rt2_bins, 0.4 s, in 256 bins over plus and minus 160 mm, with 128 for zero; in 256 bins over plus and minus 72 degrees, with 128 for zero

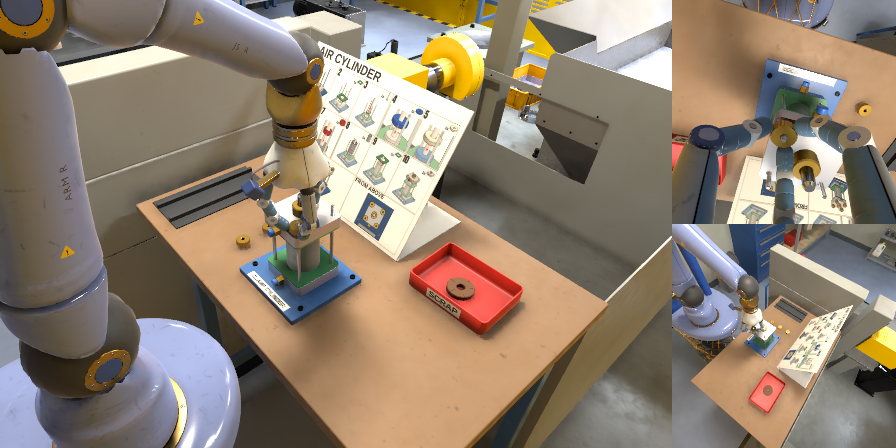R 395 30 162, 0 0 -100, 36 93 0, 25, tips 0 -21 146, 17 10 146, -17 11 145. Base. Camera 1 -407 646, 57 52 -64, 69 -72 3

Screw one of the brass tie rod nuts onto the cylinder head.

0 128 128 128 128 128 128 195 128 125 128 131 130 128 126 129 128 128 128 128
